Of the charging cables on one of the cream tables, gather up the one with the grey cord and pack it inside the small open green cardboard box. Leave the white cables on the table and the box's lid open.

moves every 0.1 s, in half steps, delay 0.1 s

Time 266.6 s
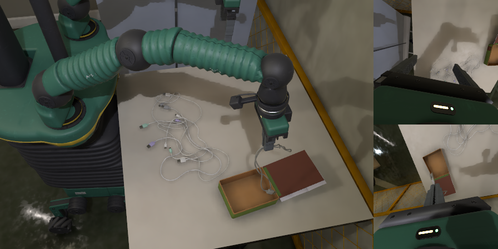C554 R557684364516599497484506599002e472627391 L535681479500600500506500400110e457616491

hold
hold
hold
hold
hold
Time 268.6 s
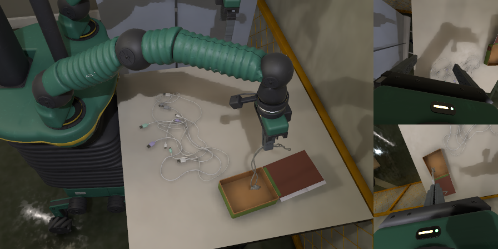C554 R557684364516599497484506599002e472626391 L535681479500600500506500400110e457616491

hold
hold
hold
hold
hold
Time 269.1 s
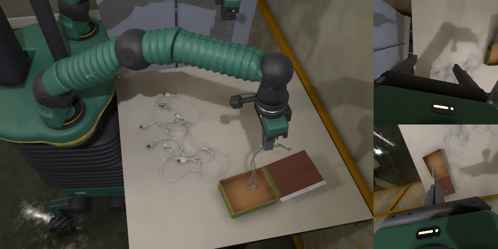C554 R557684364516599497484506599002e472626391 L535681479500600500506500400110e457616491

hold
hold
hold
hold
hold
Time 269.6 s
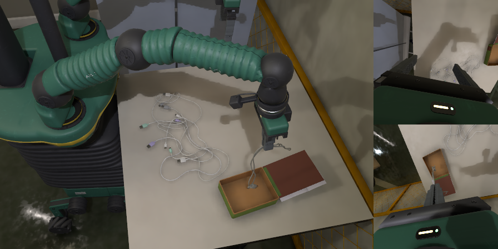C554 R557684364516599497484506599002e472626391 L535681479500600500506500400110e457616491

hold
hold
hold
hold
hold
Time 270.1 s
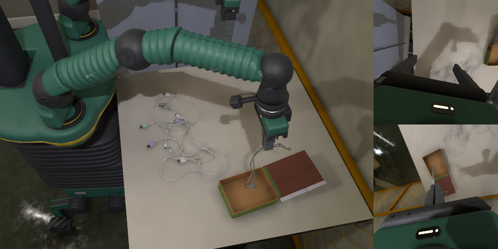C554 R557684364516599497484506599002e472626391 L535681479500600500506500400110e457616491

hold
hold
hold
hold
hold
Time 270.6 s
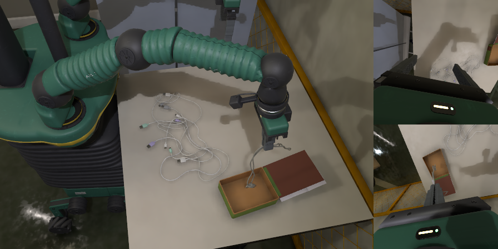C554 R557684364516599497484506599002e472626391 L535681479500600500506500400110e457616491

hold
hold
hold
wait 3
R495500501
R492518498499500502500
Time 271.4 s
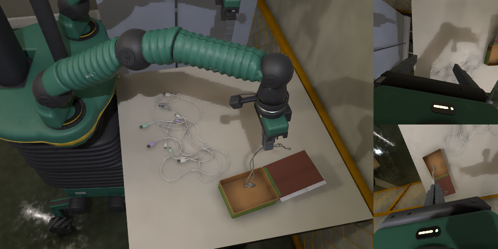C554 R557684364515599497484506599002e472626392 L535681479500600500506500400110e457616491

R491540495500500504500
R494566490500498507500
R505584487500490507500
R530588488492464498500
R549578492486438487500
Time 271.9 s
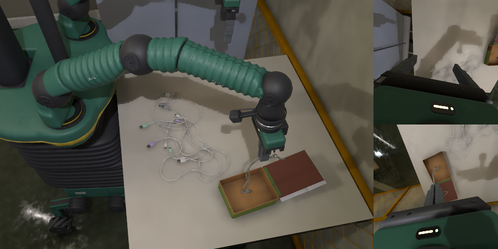C554 R557701361511599497477505597002e476634390 L535681479500600500506500400110e457616491

R544554500484422488500
R530534508482412492500
R521524515481408496500
R519522518480408498500
R515522518481408501500
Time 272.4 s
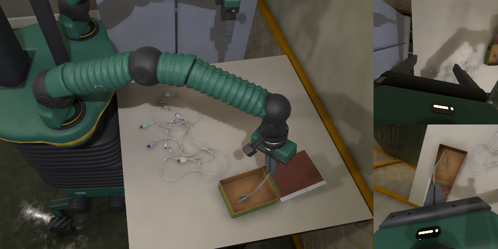C554 R567714362521598495417520552002e479638389 L535681479500600500506500400110e457616491

R508524518482408503500
R502518517482408503500
R493514517483408506500
R490512517482408508500
R488514516483408509500
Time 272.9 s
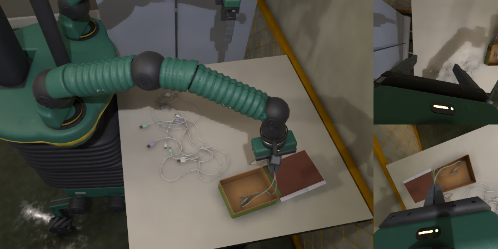C554 R569720366521598496407518468002e479640388 L535681479500600500506500400110e457616491

R489516515483408509500
R490516513483410509500
R487516514486408508500
R484516511488408509500
R481520509489408510500
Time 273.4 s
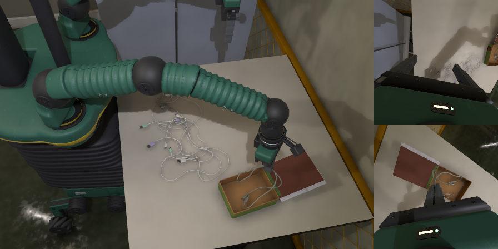C554 R566725370516599498464504407002e480643386 L535681479500600500506500400110e457616491

R481522509489408510500
R480524511491408511500
R478528510491410511500e507528488
R473550510494426510500
R471574511497452510500
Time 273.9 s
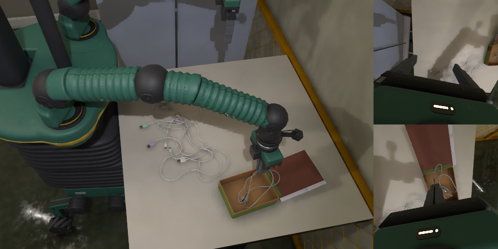C554 R562733372507600499545496411002e481648383 L535681479500600500506500400110e457616491

R471588511500496507500
R474588508503534506500
R481568505501542505500
R486544504501530503500
R492518502500516500500
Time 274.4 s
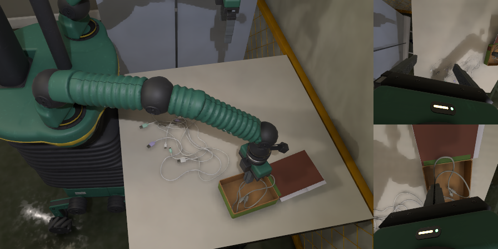C554 R556755373500600500537500407002e484657383 L535681479500600500506500400110e457616491

R495504501
hold
hold
hold
hold
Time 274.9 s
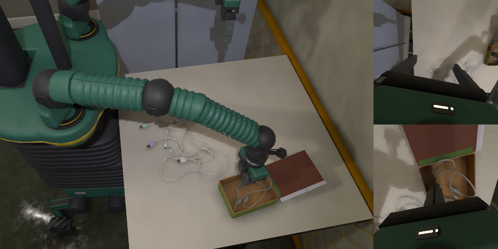C554 R555757373500600500533500406002e484658383 L535681479500600500506500400110e457616491

R499494502
hold
hold
hold
hold
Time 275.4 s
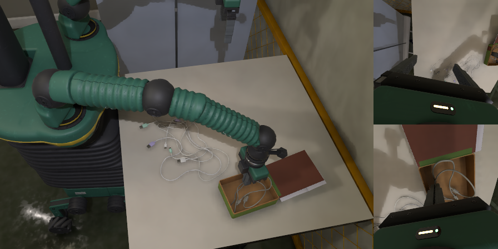C554 R556757373500600500533500406002e484658383 L535681479500600500506500400110e457616491

hold
R499476502500498500500
R502452501500496500500
R503426499500494500500
R504410498500500500500
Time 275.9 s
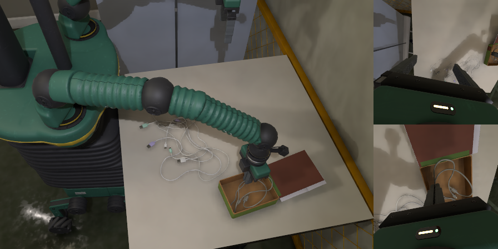C554 R556751373500600500535500406002e483653383 L535681479500600500506500400110e457616491

R510398494499524495500
R512396491499552490500
R511410490501572491500
R511430490504582493500
R507454492505586496500
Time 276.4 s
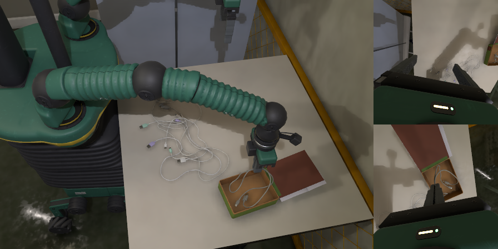C554 R560726371506600499495499400002e480642385 L535681479500600500506500400110e457616491

R503470495505588496500
R500476496505588496500
R498474496506588497500
R498472496506590497500
R498474496507590495500
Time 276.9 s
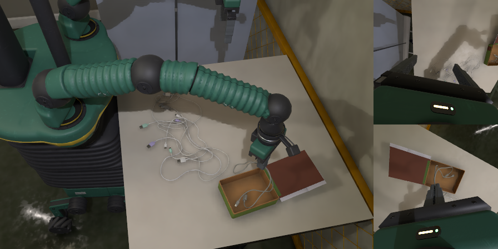C554 R561719369508600499423505436002e479640387 L535681479500600500506500400110e457616491

R498474496507588495500
R498474496507588495500
R497474498509588496500
R495476497509590496500
R490470497508590498500
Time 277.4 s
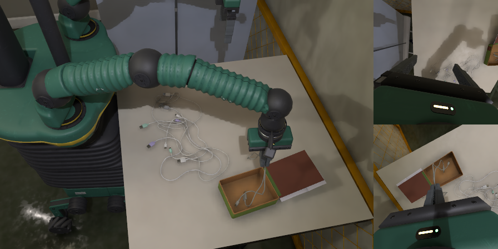C554 R561713367510599499402510514002e478637389 L535681479500600500506500400110e457616491

R485464498507588500500
R479460500506588501500
R477458503508588502500
R477458503508586502500
R479462500507580504500
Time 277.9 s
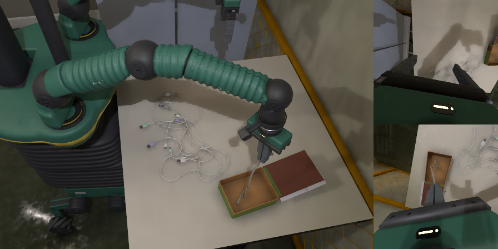C554 R557703367508600498444507582002e476632391 L535681479500600500506500400110e457616491

R484470500505562503500
R489480503503542502500
R492488502502522501500
hold
R496496502
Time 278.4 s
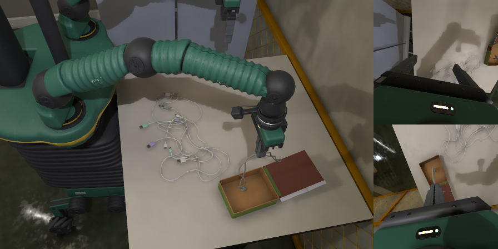C554 R555698366506600499483502598002e476632391 L535681479500600500506500400110e457616491

hold
hold
hold
R496498502
hold
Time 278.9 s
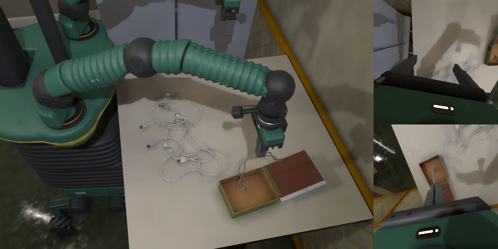C554 R555698367506600499483502598002e476632391 L535681479500600500506500400110e457616491

hold
R496496502
hold
hold
hold
